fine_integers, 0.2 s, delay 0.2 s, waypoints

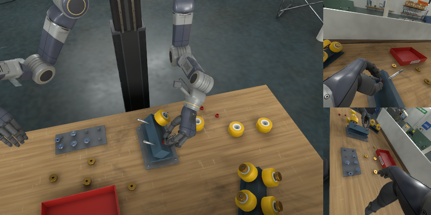R 389 -491 153, 0 0 -100, 71 70 0, 96, tips 15 -12 123, 21 106 124, 4 106 125, -13 107 122, -28 104 102. L 523 27 98, 0 -69 -72, -100 0 0, 15, tips 15 -32 124, 23 -61 125, 7 -63 125, -10 -43 56, -22 -42 51. Base. Camera 1010 -122 870, -63 16 -76, 25 97 0
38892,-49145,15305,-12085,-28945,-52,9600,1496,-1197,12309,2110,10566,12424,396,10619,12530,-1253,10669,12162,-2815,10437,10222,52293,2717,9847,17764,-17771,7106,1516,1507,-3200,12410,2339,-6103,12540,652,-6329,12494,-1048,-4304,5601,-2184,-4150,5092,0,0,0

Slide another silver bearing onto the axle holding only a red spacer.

38905,-49099,15329,-12086,-28946,-53,9600,1493,-1193,12310,2113,10562,12425,394,10616,12531,-1256,10666,12164,-2816,10434,10224,52281,2756,9957,17766,-17771,7107,1785,1507,-3000,12410,2339,-6303,12540,652,-6529,12494,-976,-4246,5640,-2144,-4147,5098,10,-11,8
